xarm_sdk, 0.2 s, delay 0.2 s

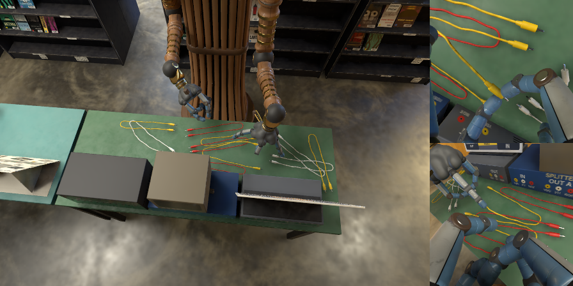R 454 -13 948, 62 63 -47, 3 -61 -79, 27, tips 0 -22 178, -26 0 114, 0 25 179, -34 0 132. L 558 262 864, 9 -12 -99, -96 26 -12, 6, tips 0 13 161, 127 0 170, 0 -13 160, -126 0 173. Base. Camera 1098 121 2061, -41 -6 -91, -9 100 -3
right.set_servo_cartesian([453.9, -12.9, 948.2, -120.7, -23.6, -31.1])
right.set_gripper_position(119)
right.move_thumb(0.0, -22.1, 177.7)
right.move_index(-25.5, 0.1, 113.7)
right.move_middle(-0.1, 24.8, 179.1)
right.move_ring(-33.8, -0.3, 131.9)
left.set_servo_cartesian([557.8, 261.7, 864.0, -173.0, -5.3, -106.0])
left.set_gripper_position(25)
left.move_thumb(0.0, 12.9, 161.0)
left.move_index(127.4, -0.4, 170.1)
left.move_middle(0.0, -12.5, 160.3)
left.move_ring(-126.2, 0.4, 172.9)
base.move(0.0, 0.0, 0.0)

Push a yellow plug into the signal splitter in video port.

right.set_servo_cartesian([456.9, 10.8, 942.9, -120.6, -23.6, -31.2])
right.set_gripper_position(120)
right.move_thumb(0.0, -22.1, 177.6)
right.move_index(-25.6, 0.1, 113.6)
right.move_middle(-0.1, 24.4, 179.1)
right.move_ring(-34.1, 0.5, 132.7)
left.set_servo_cartesian([550.0, 246.4, 870.6, -168.3, -7.7, -118.4])
left.set_gripper_position(0)
left.move_thumb(0.0, 7.8, 157.4)
left.move_index(127.6, -0.4, 170.0)
left.move_middle(0.0, -4.0, 154.3)
left.move_ring(-129.1, 0.4, 170.9)
base.move(-0.1, 0.0, 0.0)
